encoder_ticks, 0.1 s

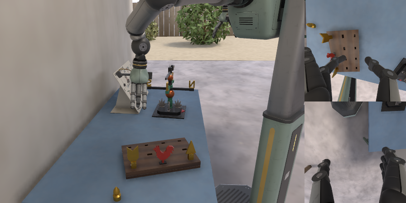R joints 133 62 -130 114 -81 17 97, 459 -371 453, 0 0 -100, 76 65 0, 126, tips 0 -75 145, 23 74 147, 0 74 147, -23 74 147. L joints 101 97 -125 121 -71 -19 -104, 305 499 253, 2 10 -99, 80 -59 -4, 47, tips 0 34 145, 23 -103 129, 0 -31 147, -23 -103 129. Torso joints 908. Base. Camera -440 1050 609, 71 -60 -36, -65 -76 -2
3560,2748,565,3350,1126,2237,3152,126,0,-75,145,23,74,147,0,74,147,-23,74,147,3201,3150,625,3425,1243,1831,863,47,0,34,145,23,-103,129,0,-31,147,-23,-103,129,908,0,0,2048

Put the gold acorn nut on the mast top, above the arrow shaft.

3562,2747,566,3349,1124,2239,3152,126,0,-75,145,23,74,147,0,74,147,-23,74,147,3165,3210,648,3373,1271,1850,766,47,0,34,145,23,-102,130,0,-31,146,-23,-103,130,906,0,0,2048
